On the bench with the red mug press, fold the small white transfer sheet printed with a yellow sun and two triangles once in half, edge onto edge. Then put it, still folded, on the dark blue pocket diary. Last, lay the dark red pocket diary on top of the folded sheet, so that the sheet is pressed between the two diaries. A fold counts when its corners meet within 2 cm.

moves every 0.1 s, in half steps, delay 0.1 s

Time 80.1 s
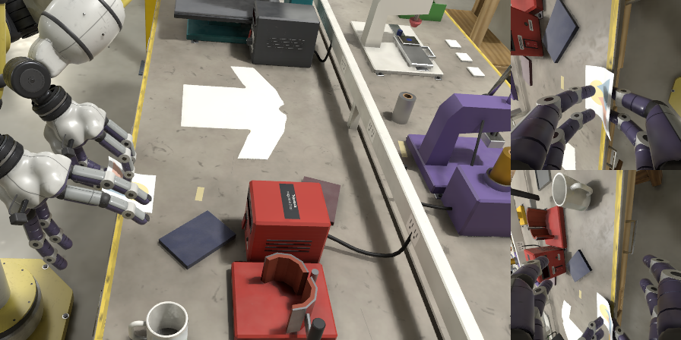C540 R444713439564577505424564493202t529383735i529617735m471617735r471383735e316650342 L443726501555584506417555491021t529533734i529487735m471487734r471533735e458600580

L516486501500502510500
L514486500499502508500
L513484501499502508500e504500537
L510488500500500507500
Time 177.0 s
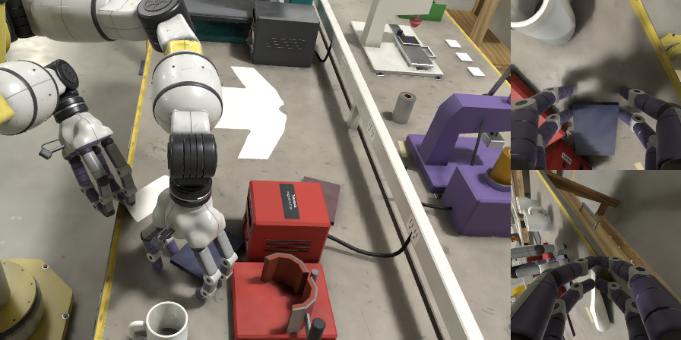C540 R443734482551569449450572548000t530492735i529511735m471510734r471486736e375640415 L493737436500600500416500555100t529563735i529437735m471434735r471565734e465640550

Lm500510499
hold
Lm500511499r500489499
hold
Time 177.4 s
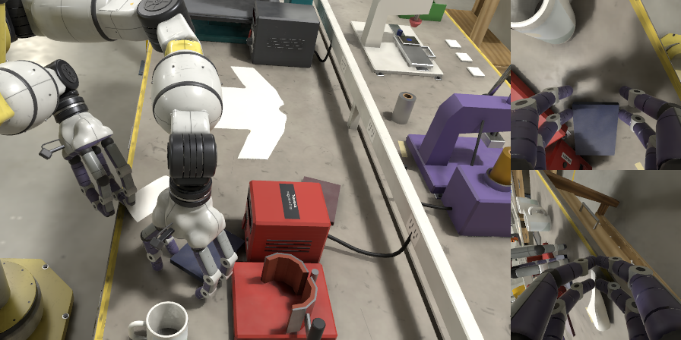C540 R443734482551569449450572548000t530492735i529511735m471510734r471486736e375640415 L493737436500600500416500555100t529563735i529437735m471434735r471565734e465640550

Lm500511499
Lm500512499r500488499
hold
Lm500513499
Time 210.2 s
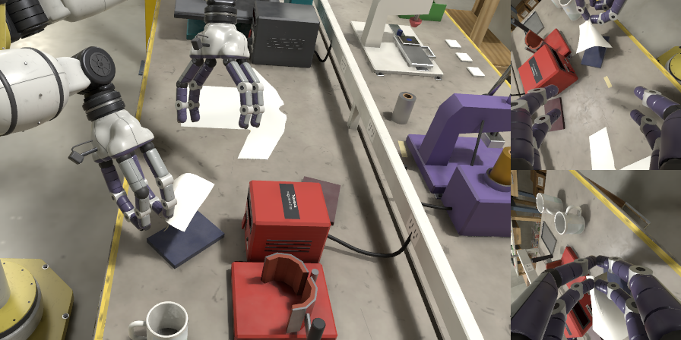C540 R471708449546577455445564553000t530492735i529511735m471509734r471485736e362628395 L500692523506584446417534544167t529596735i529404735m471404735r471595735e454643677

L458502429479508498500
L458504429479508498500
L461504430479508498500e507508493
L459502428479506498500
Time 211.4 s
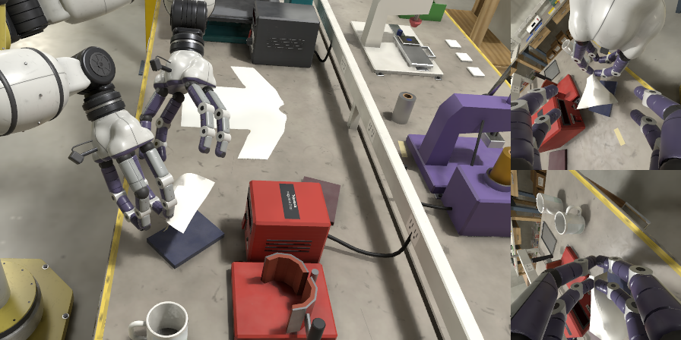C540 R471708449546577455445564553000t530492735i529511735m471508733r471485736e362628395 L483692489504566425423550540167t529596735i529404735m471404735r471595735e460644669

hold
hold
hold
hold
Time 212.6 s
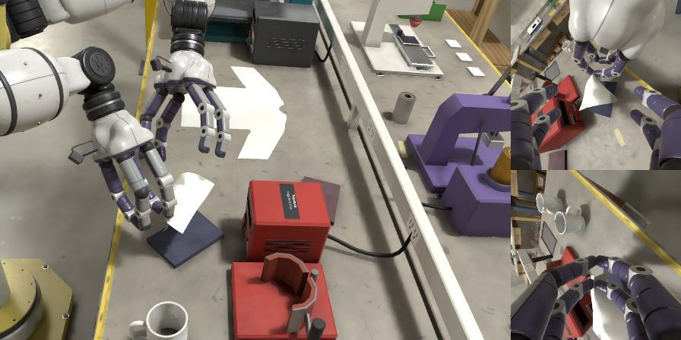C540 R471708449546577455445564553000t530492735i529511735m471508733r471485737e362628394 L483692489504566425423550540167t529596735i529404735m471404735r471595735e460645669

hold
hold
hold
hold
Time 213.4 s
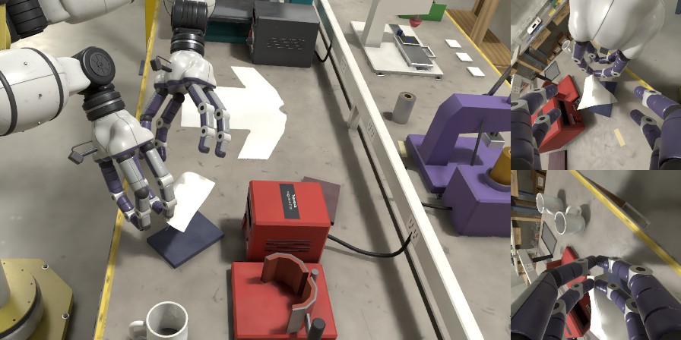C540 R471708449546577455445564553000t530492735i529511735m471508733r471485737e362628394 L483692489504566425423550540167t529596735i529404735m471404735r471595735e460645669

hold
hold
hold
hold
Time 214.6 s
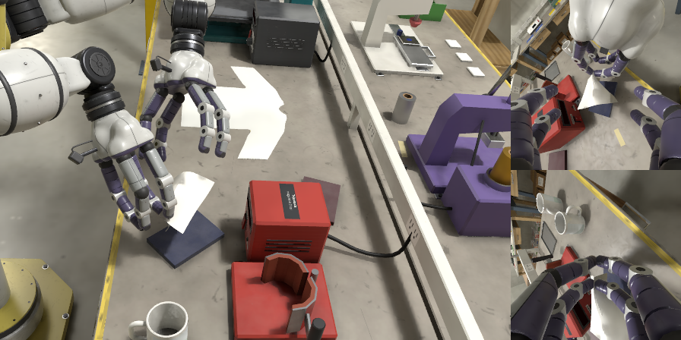C540 R471708449546577455445564553000t530492735i529511735m471508733r471485737e362628394 L483692489504566425423550540167t529596735i529404735m471404735r471595735e460645669

hold
hold
hold
L500506490t500496500i500503500m500503500r500496500
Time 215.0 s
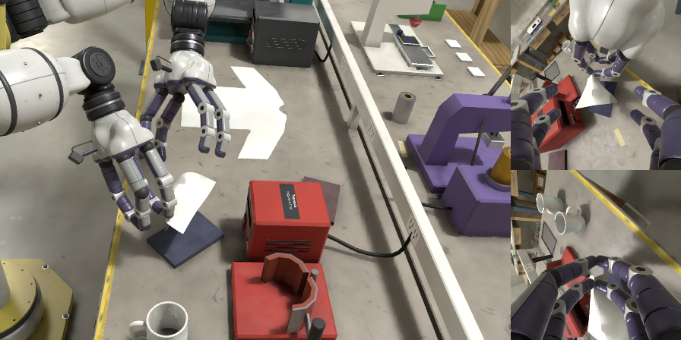C540 R471708449546577455445564553000t530492735i529511735m471508733r471485737e362628394 L483692489504566425423550540167t529596735i529404735m471404735r471595735e460645669

L501514477t500488500i500511500m500512500r500488500
L502524464i500511500r500488500
L502528457t500492500i500511500m500512500r500488500
L503528456t500496500i500510500m500505500r500495500
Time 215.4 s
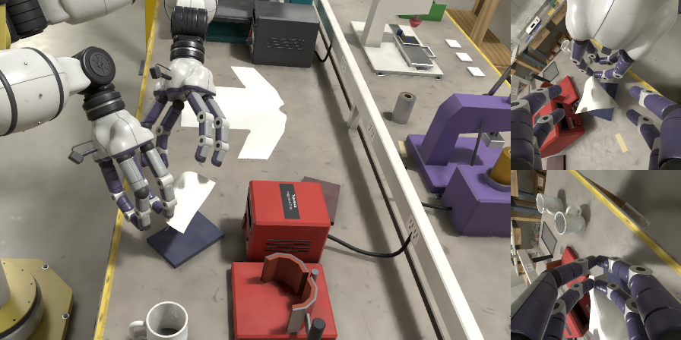C540 R471708449545577455445564553000t530492735i529511735m471508733r471485737e362628395 L483697483503566425423550540144t529585735i529415735m471417735r471583734e463644663

L503526456t500496500i500505500m500505500r500495500
L502528454t500494500i500504500m500504500r500497500e517490459
L501526456t500501500i500505500m500506500r500493500
L502520464t500493500i500519500m500518500r500482500
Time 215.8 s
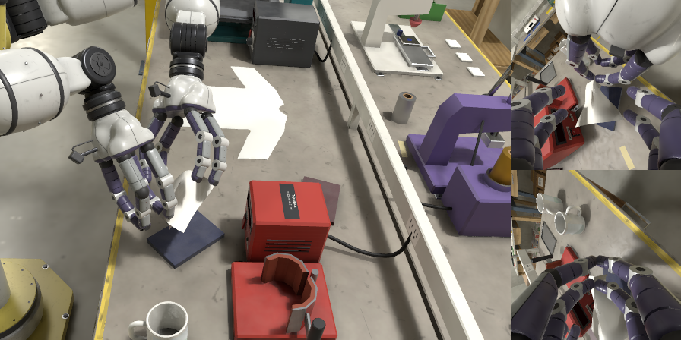C540 R471708449545577455445564553000t530492735i529511735m471508733r471485737e362628395 L484702474503566425423549540133t529579735i529421735m471422735r471578734e467643656

L503514476t500499500i500503500m500504500r500496500
L500506490t500497500i500495500m500496500r500505500
hold
hold
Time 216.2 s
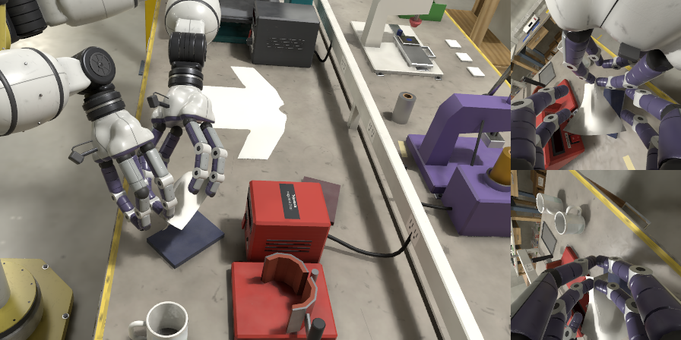C540 R471708449546577455445564553000t530492735i529511735m471508733r471485737e362628395 L484705470503566425423550540126t529577735i529426735m471426735r471574735e469643651

Lm500498500
hold
Lt500498500i500501500m500501500r500499500
L502502499t500488500i500512500m500512500r500488500
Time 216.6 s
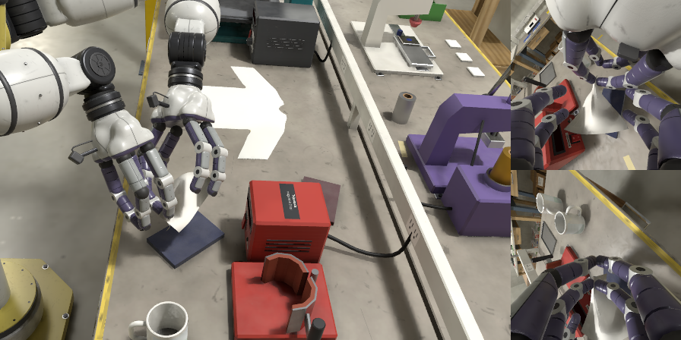C540 R471708449546577455445564553000t530492735i529511735m471508733r471485737e362628394 L484704470504566425423550540128t529577735i529423735m471423735r471576735e469643651

L503504500
L504506499t500490500i500512500m500512500r500488500
L504506499t500489500i500512500m500512500r500488500
L503508498t500489500i500512500m500512500r500488500
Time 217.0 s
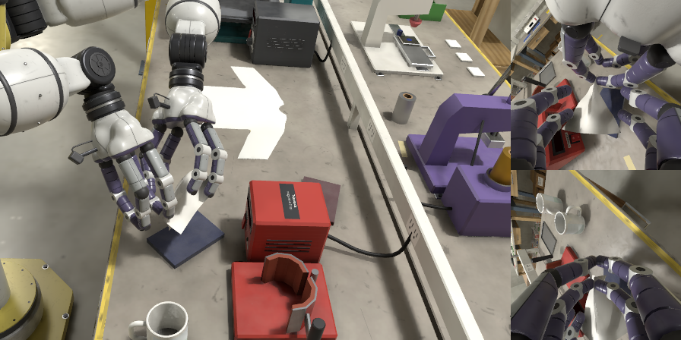C540 R471708449546577455445564553000t530492735i529511735m471507733r471485737e362628394 L485706470503566425423550540100t529564735i529438735m471438735r471562735e469643651

L504508499t500488500i500512500m500512500r500488500
L504508499t500488500i500512500m500512500r500488500
Lt500487500i500512500m500512500r500488500
L502504499t500487500i500513500m500512500r500488500
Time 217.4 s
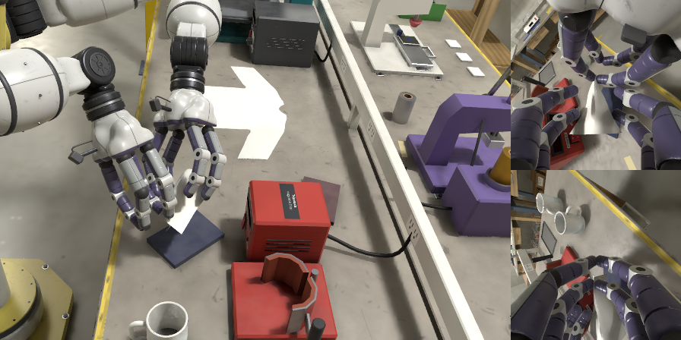C540 R471708449546577455445564553000t530492735i529511735m471507733r471485737e362628394 L485707470503566425423550540073t529550735i529451735m471451735r471549735e469644650

Lt500487500i500513500m500513500r500488500
Lt500487500i500513500m500512500r500488500
Lt500487500i500513500m500513500r500488500
Lt500493500i500512500m500512500r500488500
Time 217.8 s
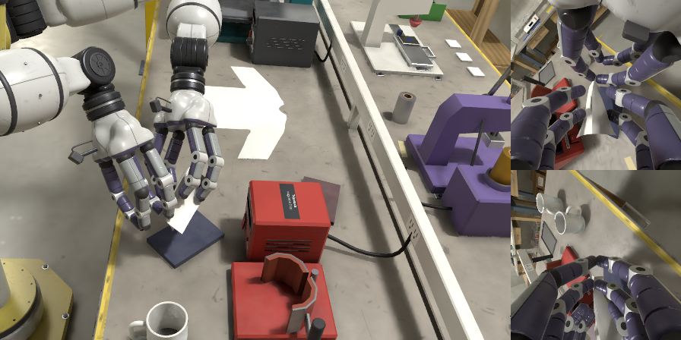C540 R471708449546577455445564553000t530492735i529511735m471507733r471485737e362628394 L485707470504566425423550540040t529532735i529467735m471467735r471534735e469644650

Lt500494500i500506500m500506500r500495500
Lt500496500i500504500m500504500r500495500
Lt500495498i500505498m500505498r500496498
Lt500492497i500511496m500511496r500490496
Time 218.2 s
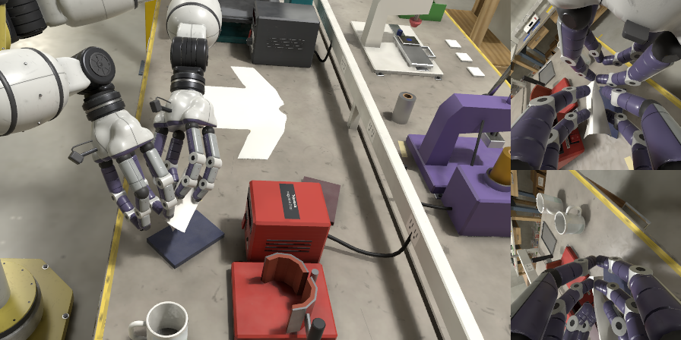C540 R471708449546577455445564553000t530492735i529511735m471507733r471485737e362628394 L485707470504566425423550540022t529524735i529476735m471475735r471525735e469644650

Lt501500500i500499500m500501500r500499500
Lt500502501i500496501
Li500495502m500495502
Lm500497501
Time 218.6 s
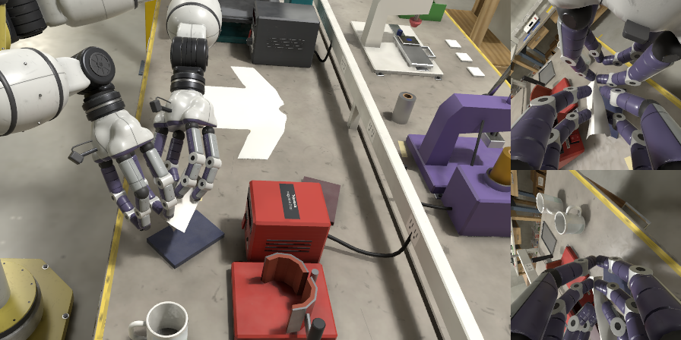C540 R471708449546577455445564553000t530492735i529511735m471507733r471485737e362628394 L485707470504566425423550540020t529522734i529477734m471477735r471522734e469644650

hold
hold
hold
Lm500501499
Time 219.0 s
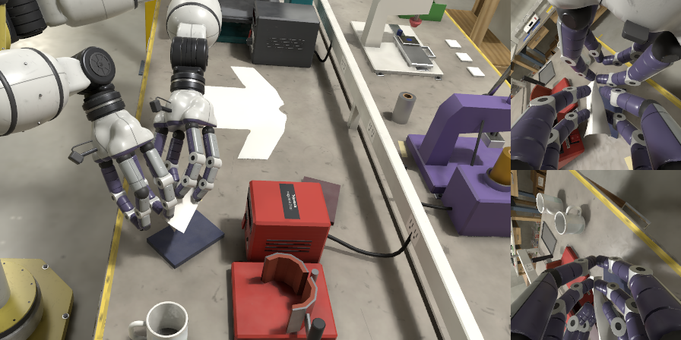C540 R471708449546577455445564553000t530492735i529511735m471507733r471485737e362628394 L485707470504566425423550540020t529522734i529477734m471475735r471523734e469644650

hold
hold
Lm500501500
hold
hold
hold
hold
hold
hold
hold
hold
hold
hold
hold
hold
hold
hold
Lm500501500
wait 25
Lt500503500i500497500m500510498r500490498
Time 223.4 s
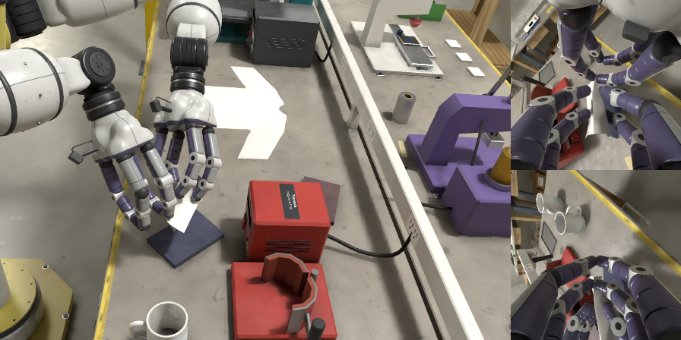C540 R471708449546577455445564553000t530492735i529511735m471507733r471485737e362628394 L485707470504566425423550540020t529523734i529477734m471477735r471523734e469644650

hold
Lm500510497r500490498
Lm500510497r500491498
hold
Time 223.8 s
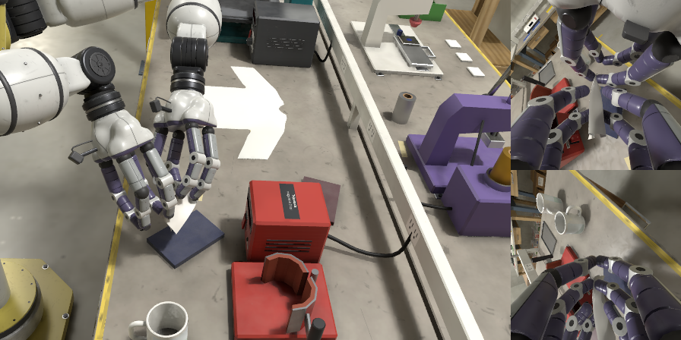C540 R471708449546577455445564553000t530492735i529511735m471507733r471485737e362628394 L485707470504566425423550540026t529525734i529474735m471485733r471515733e469644650

Li500501500
hold
hold
hold
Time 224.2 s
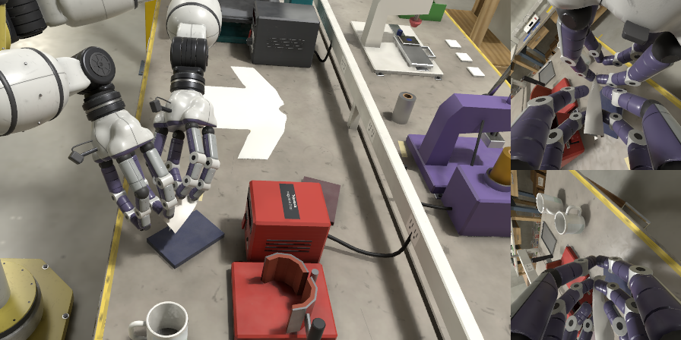C540 R471708449546577455445564553000t530492735i529511735m471507733r471485737e362628395 L485707470504566425423550540028t529525734i529472735m471486733r471514733e469644650

hold
L503502498498504497500
L508506494498510494500
L513510491497514492500
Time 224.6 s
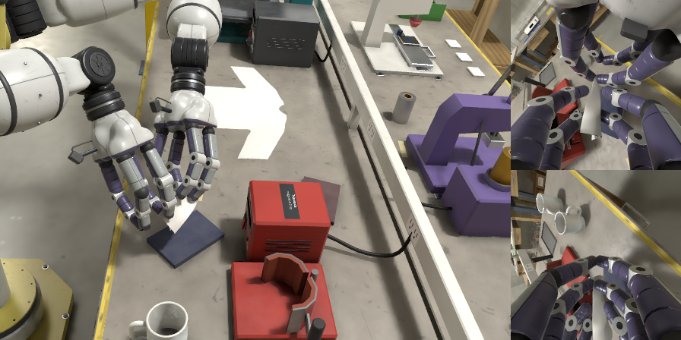C540 R471708449546577455445564553000t530492735i529511735m471507733r471485737e362628395 L486707469503565424425552541027t529525734i529473735m471487733r471514733e469644650

L515512487496518491500
L514512485495520489500
L514510485495520489500
L511510485495518489500m500506498e508520490
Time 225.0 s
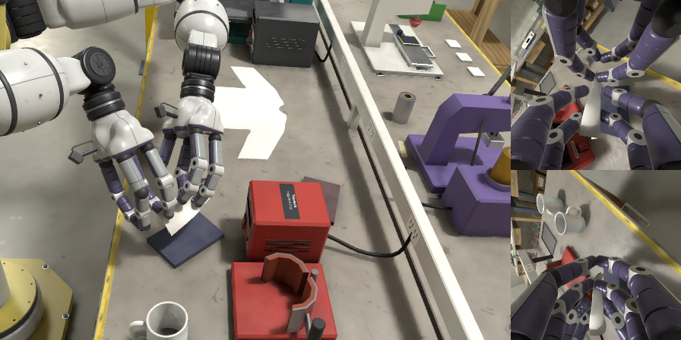C540 R471708449545577454445564553000t530492735i529511735m471507733r471484737e362628395 L489710466497563422436558550027t529525734i529473735m471487733r471513733e471651648

L510510483493516490500
L509508484494512492500
L505508489497508495500
L503502493498504497500
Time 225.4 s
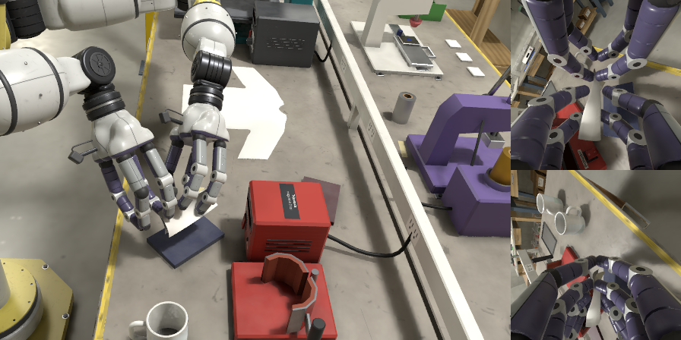C540 R471708449546577455445564553000t530492735i529511735m471507733r471484737e362628395 L491712464493561421445564554026t529525734i529474735m471487733r471513733e473655646

hold
hold
hold
hold
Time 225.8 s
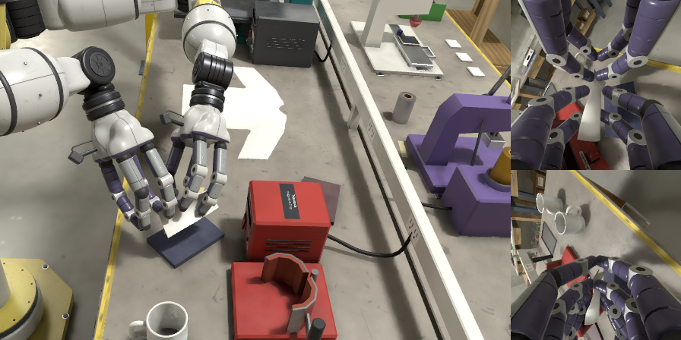C540 R471708449546577455445564553000t530492735i529511735m471507732r471484737e362628394 L491712463492561421446564554026t529525734i529474735m471487733r471513733e473655645

L500500500
hold
hold
hold
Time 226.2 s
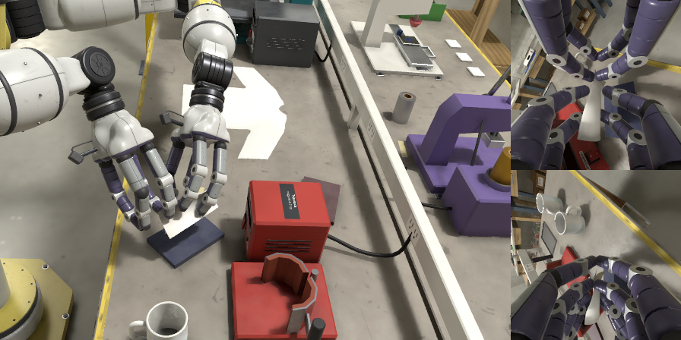C540 R471708449546577455445564553000t530492735i529511735m471506732r471484737e362628394 L491712463493560421446564554026t529525734i529474735m471487733r471513733e473655646

hold
hold
hold
hold
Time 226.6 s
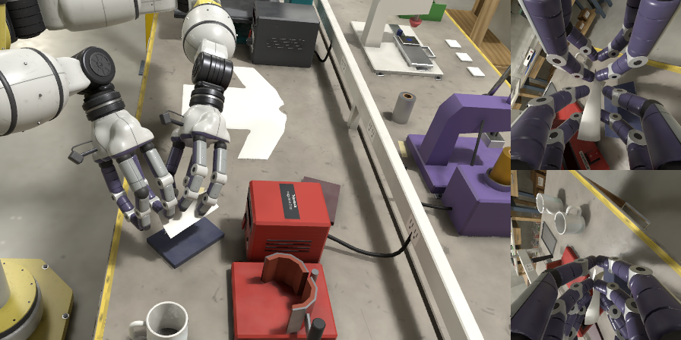C540 R471708449546577455445564553000t530492735i529511735m471506732r471484737e362628394 L491712463492560421446564554026t529525734i529474735m471488733r471513733e473655646

hold
hold
hold
hold
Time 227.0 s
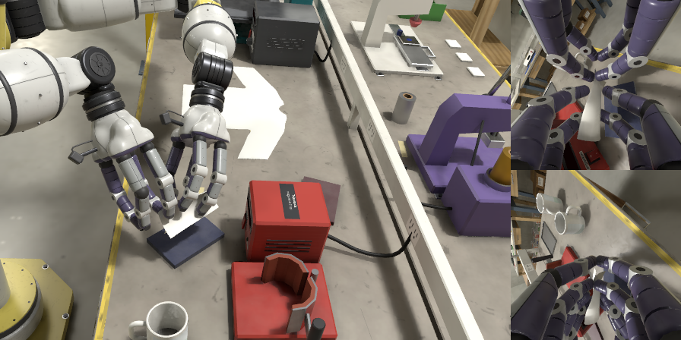C540 R471708449546577455445564553000t530492735i529511735m471506732r471484737e362628394 L491712463492560421446564554026t529525734i529474735m471488733r471513733e473655646

hold
hold
hold
hold
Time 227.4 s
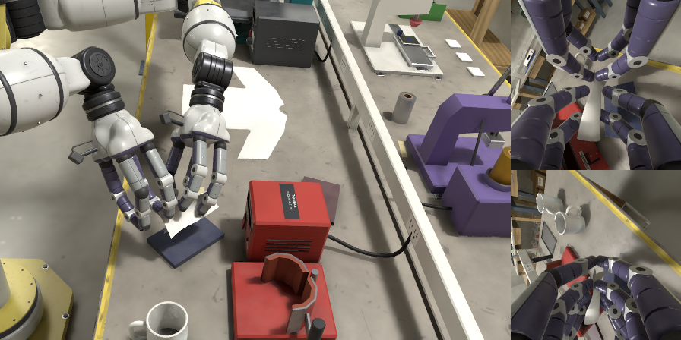C540 R471708449546577455445564553000t530492735i529511735m471506732r471484737e362628394 L491712463492560421446564554026t529525734i529474735m471488733r471513733e473655646

hold
hold
hold
hold
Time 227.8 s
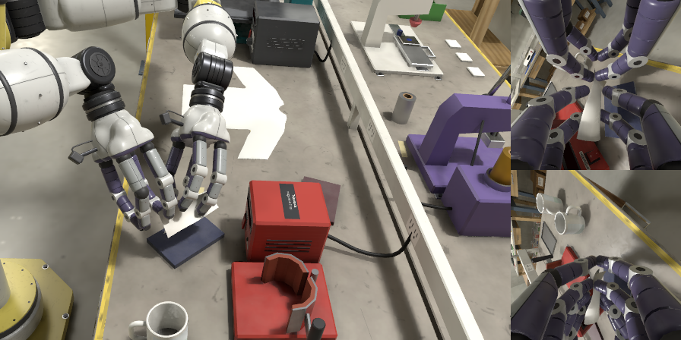C540 R471708449546577455445564553000t530492735i529511735m471506732r471484737e362628394 L491712463492560421446564554026t529525734i529474735m471488733r471513733e473655646

hold
hold
hold
hold
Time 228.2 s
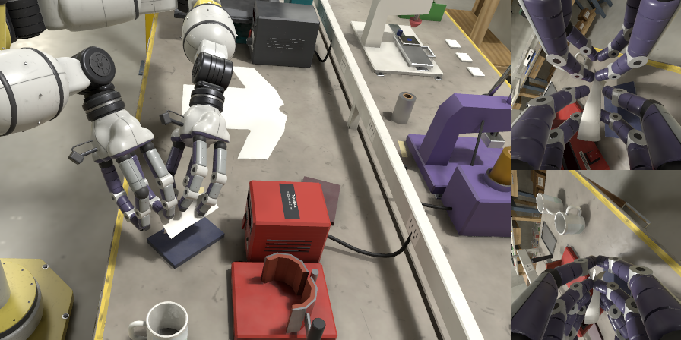C540 R471708449546577455445564553000t530492735i529511735m471506732r471484737e362628394 L491712463492560421446564554026t529525734i529474735m471488733r471514733e473655646

hold
hold
hold
hold
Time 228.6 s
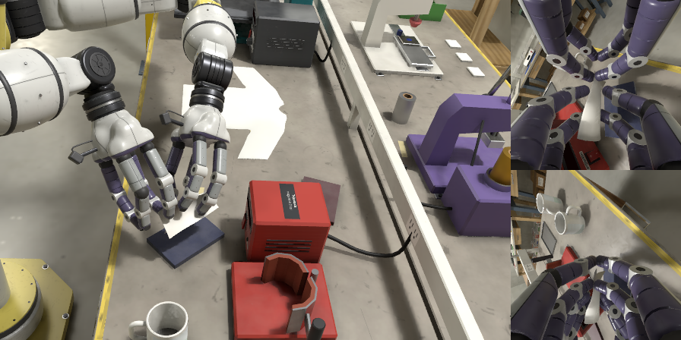C540 R471708449546577455445564553000t530492735i529511735m471506732r471484737e362628394 L491712463492560421446564554026t529525734i529474735m471488733r471514733e473655646

hold
hold
hold
hold
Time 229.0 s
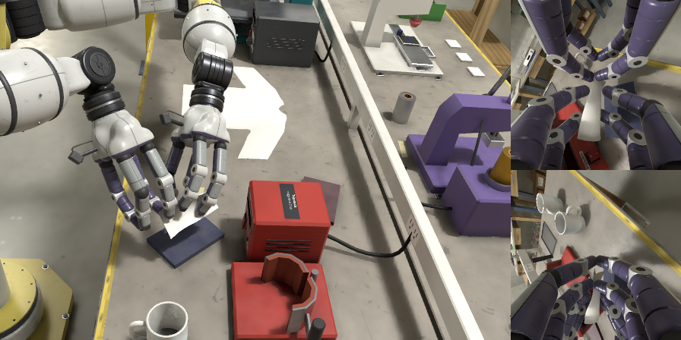C540 R471708449546577455445564553000t530492735i529511735m471506732r471484737e362628394 L491712463492560421446564554026t529525734i529474735m471488733r471514734e473655646

hold
hold
hold
hold
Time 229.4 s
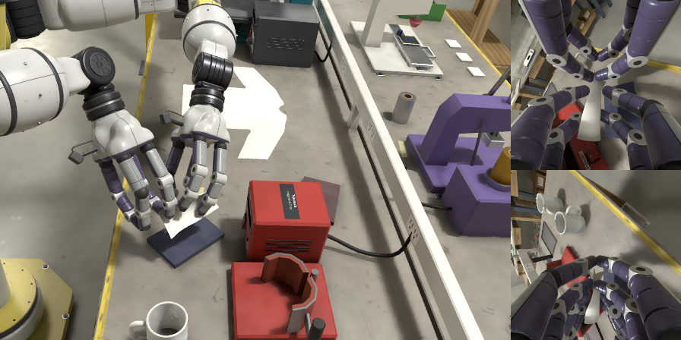C540 R471708449546577455445564553000t530492735i529511735m471506732r471484738e362628394 L491712463492560421446564554026t529525734i529474735m471488733r471514734e473655646

Lt500494500i500508500m500496502r500502501
Lt500498499i500505498m500500501r500498499
Lt500491496i500515494m500512495r500486494
Lt500496501i500505500m500499501r500501501
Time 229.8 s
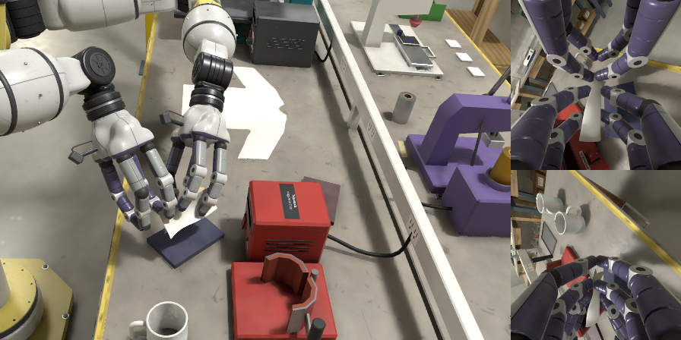C540 R471708449546577455445564553000t530492735i529511735m471506732r471484738e362628395 L491712463492560421446564554014t529521733i529481733m471487734r471513733e473655646

Lt500499502i500501502r500502501
Lt500500502i500495502
Lt500497499i500504498m500505498r500495498
Lt500490495i500516493m500516493r500483493
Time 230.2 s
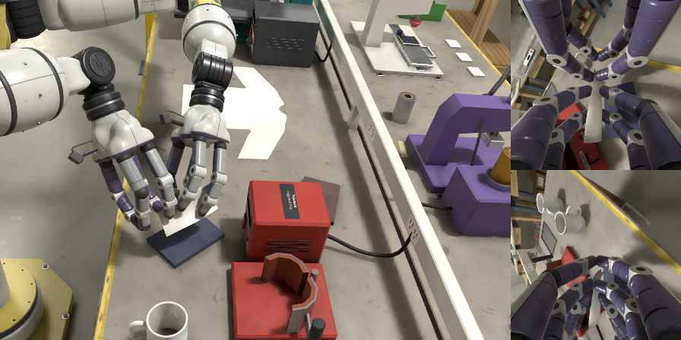C540 R471708449546577455445564553000t530492735i529511735m471506732r471484738e362628394 L491712463492561421446564554011t529517734i529481734m471486734r471515734e473655646

Lt500498500i500504500m500498500r500501500
Lt500499500i500504499m500506498r500494498
Lt500496499i500509497m500512496r500489496
Lt500493497i500512494m500515494r500485494
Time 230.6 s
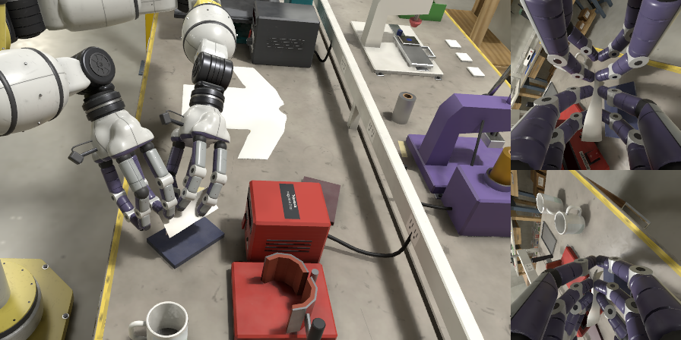C540 R471708449546576455445564553000t530492735i529511735m471506732r471484738e362628395 L491712463492560421445564554005t529514733i529484734m471487734r471514734e473655645

Lt500494498i500511495m500513495r500486495
Lt500496499i500509497m500511496r500488496
Lt500498499i500507497m500510496r500489496
L502500503t500498500i500506498r500490497
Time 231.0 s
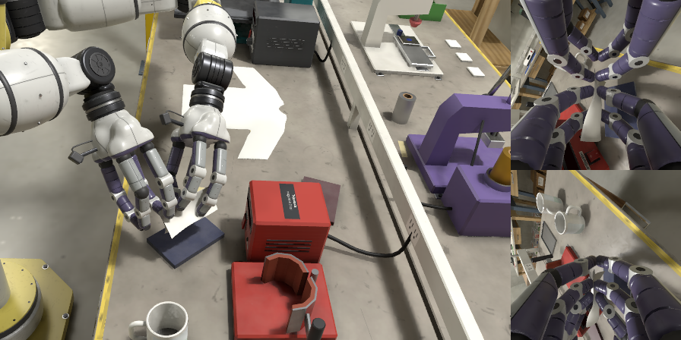C540 R471708449546577455445564553000t530492735i529511735m471506732r471484738e362628394 L491712463492560421445564554002t530512733i529485733m471488734r471514734e473655645

L506502505500500497500t500499500i500505498m500508497r500492497
L510502510502498496500t500500501i500504499m500507498r500493498
L513500515i500503499m500506498r500494498
L514498517505496497500t500501500i500502499m500505498r500495498
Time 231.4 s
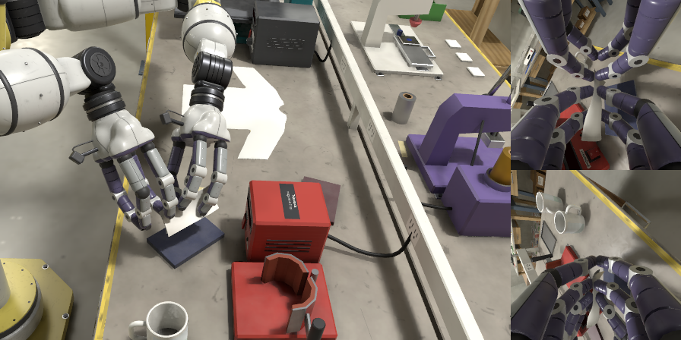C540 R472708450546577455445564553000t530492735i529511735m471506732r471484738e362628395 L491712464494561421446565554003t530513733i529484734m471488734r471514735e473655646

L515500518507494495500i500502500m500504499
L514498517505492494500r500495498
L515496518505492494500t499500500i500501500m500503499
L515496518507494495500r500496499
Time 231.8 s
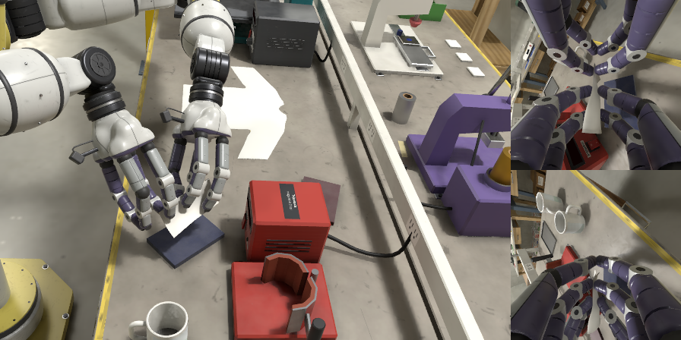C540 R472708450546576455445564553000t530492735i529511735m471506732r471484738e362628395 L494711467499563423446565554007t530515734i529483735m471487735r471514735e472652648

L516496516507494495500r500497499e495476503
L512496511505494497500m500503499
L507498507504496495500t500499500
L505500507
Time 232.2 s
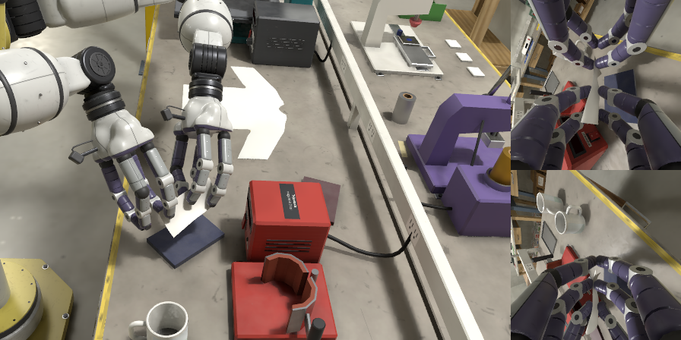C540 R471708449546576455445564553000t530492735i529511735m471506732r471484738e362627394 L496710470504566425446564554007t529516734i529483735m471487735r471513735e471648649

Li500501500
hold
hold
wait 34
Lm500494499r500506499
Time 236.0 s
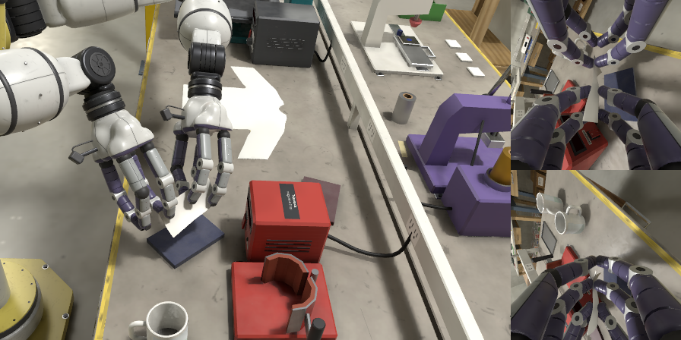C540 R471708449546576455445564553000t530492735i529511735m471506732r471484738e362627394 L496710470504566425446564554007t530516735i529483735m471487735r471513735e471648649

hold
Lm500494499r500507500
Li500501500m500493501r500507501
hold
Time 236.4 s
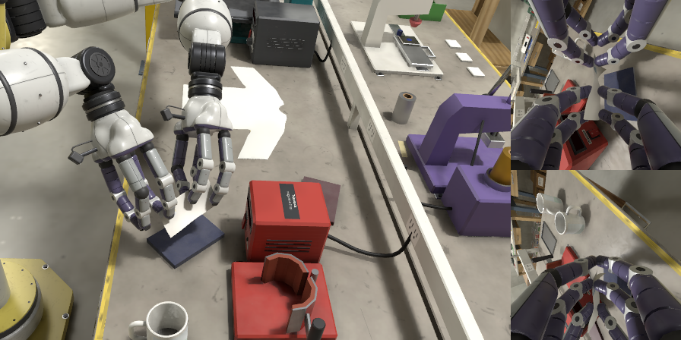C540 R471708449546576455445564553000t530492735i529511735m471506732r471484738e362627394 L497711470504566425446564554006t529515734i529484735m471480734r471520734e471648649

Lr500503500
hold
hold
hold
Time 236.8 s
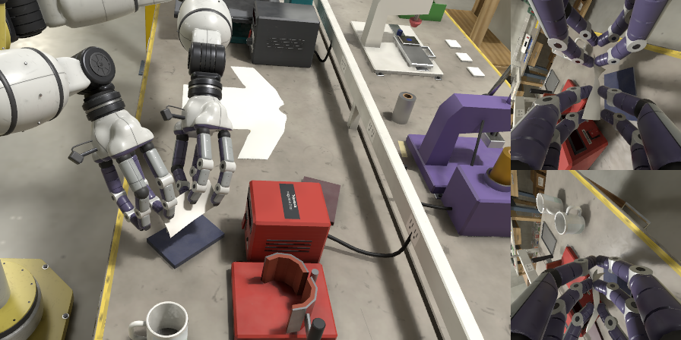C540 R471708449546577455445564553000t530492735i529511735m471506732r471484738e362627394 L496711470504566425446564554006t529515734i529484735m471477735r471523734e471648649

hold
L502498503502498499500
L503496508503496498500
L504494512507494495500
